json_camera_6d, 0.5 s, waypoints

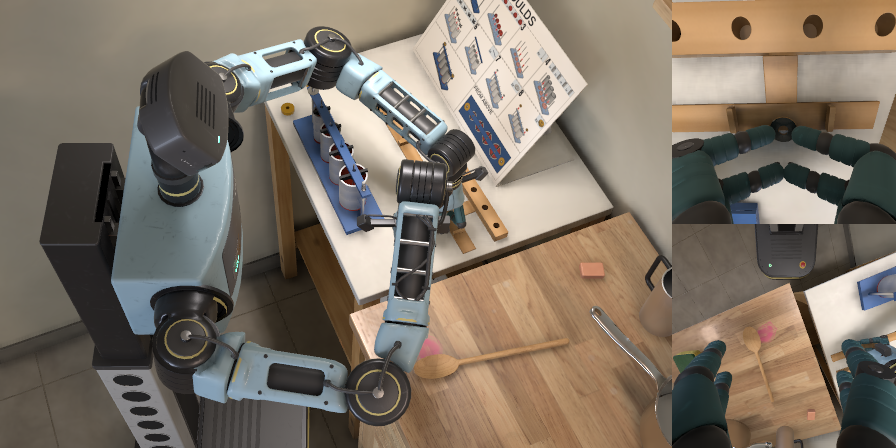R 123 58 1475, -1 53 85, -1 -85 53, 112, tips 19 -66 131, 19 66 131, -19 66 131, -19 -66 131. L 212 -15 1821, -1 53 85, 38 79 -49, 13, tips 19 14 109, 19 -15 110, -19 -7 106, -19 8 106. Base. Camera 1550, 0 -53 -85
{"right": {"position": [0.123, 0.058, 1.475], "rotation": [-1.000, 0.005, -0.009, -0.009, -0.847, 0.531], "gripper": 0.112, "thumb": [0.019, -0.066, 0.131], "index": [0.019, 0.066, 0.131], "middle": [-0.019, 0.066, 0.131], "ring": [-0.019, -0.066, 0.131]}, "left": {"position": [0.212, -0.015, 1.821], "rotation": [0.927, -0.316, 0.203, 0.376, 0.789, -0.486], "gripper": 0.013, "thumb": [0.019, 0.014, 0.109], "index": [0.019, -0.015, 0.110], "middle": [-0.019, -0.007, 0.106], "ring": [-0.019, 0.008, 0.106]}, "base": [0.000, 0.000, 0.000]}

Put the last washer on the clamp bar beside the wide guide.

{"right": {"position": [0.123, 0.058, 1.475], "rotation": [-1.000, 0.006, -0.008, -0.009, -0.848, 0.530], "gripper": 0.112, "thumb": [0.019, -0.066, 0.131], "index": [0.019, 0.066, 0.131], "middle": [-0.019, 0.066, 0.131], "ring": [-0.019, -0.066, 0.131]}, "left": {"position": [0.194, -0.044, 1.767], "rotation": [0.805, -0.500, 0.318, 0.593, 0.686, -0.423], "gripper": 0.000, "thumb": [0.019, 0.010, 0.107], "index": [0.019, -0.008, 0.105], "middle": [-0.019, -0.007, 0.106], "ring": [-0.019, 0.008, 0.106]}, "base": [0.000, 0.000, 0.000]}
